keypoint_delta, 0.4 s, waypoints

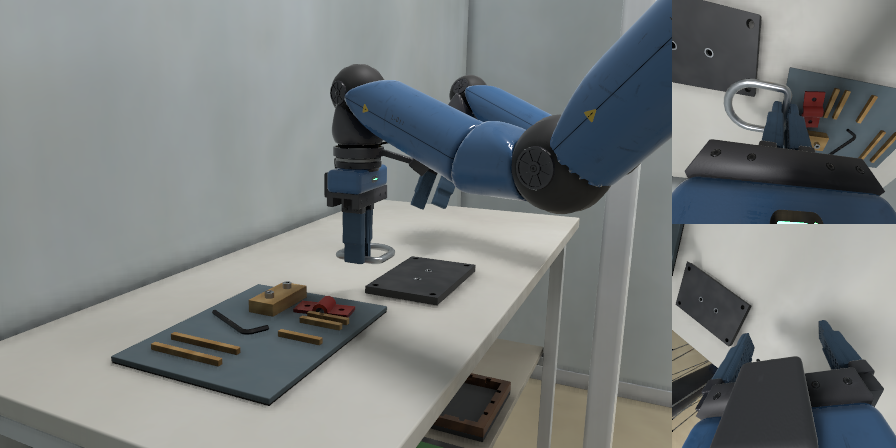R 178 226 1189, -36 89 -29, -25 20 95, 94. L 30 239 867, 0 100 0, -47 0 -88, 9. Camera 1159, 0 22 98, 100 0 0

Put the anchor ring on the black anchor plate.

R500500500 L594504590506500509498500492
